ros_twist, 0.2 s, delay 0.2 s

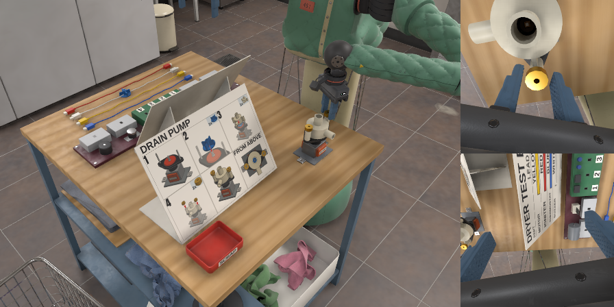R 750 -116 468, 0 0 -100, 0 -100 0, 110. L 560 259 138, 0 0 -100, -55 -84 0, 34. Base. Camera 1681 646 948, -62 -43 -65, -57 82 0

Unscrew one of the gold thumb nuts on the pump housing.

right_twist: {linear: {x: -0.003, y: 0.000, z: 0.002}, angular: {x: 0.00, y: 0.00, z: 0.00}}
right_gripper: {position: 0.110}
left_twist: {linear: {x: -0.003, y: -0.004, z: 0.000}, angular: {x: -0.01, y: 0.02, z: -2.09}}
left_gripper: {position: 0.034}
cmd_vel: {linear: {x: 0.000, y: 0.000}, angular: {z: 0.00}}
